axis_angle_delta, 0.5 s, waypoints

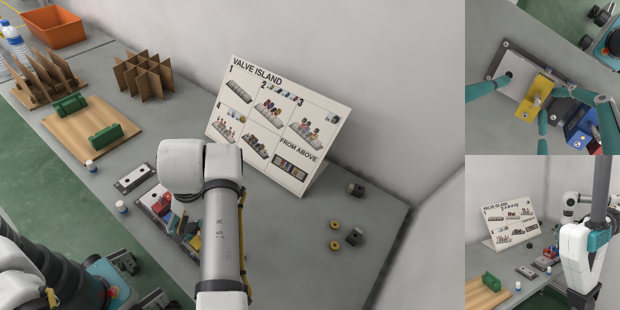R 347 -328 66, 4 0 -100, -4 100 0, 60, tips 0 -64 199, 20 11 199, -20 11 199. Base. Camera 173 -570 696, 51 42 -75, 65 -76 2

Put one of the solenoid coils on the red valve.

position: 1.8 0.5 6.3; rotation: -0.07 0.36 0.93 7.3; gripper: 6.0; thumb: 0.0 0.0 0.0; index: 0.0 0.0 0.0; middle: 0.0 0.0 0.0
base: 0.0 -0.1 0.0
